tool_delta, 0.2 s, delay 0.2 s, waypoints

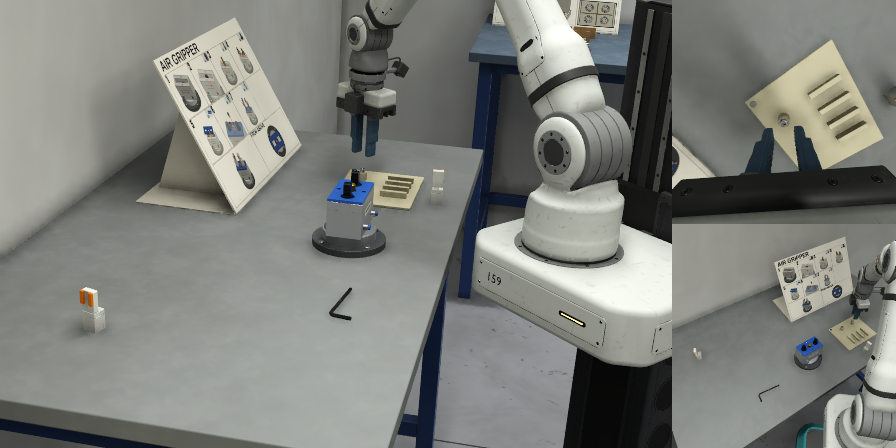R 77 610 1906, 0 100 0, 73 0 -68, 24. Base. Camera 681, 1 37 93, 100 -4 0

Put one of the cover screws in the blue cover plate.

R496499534500500499500 B499500500
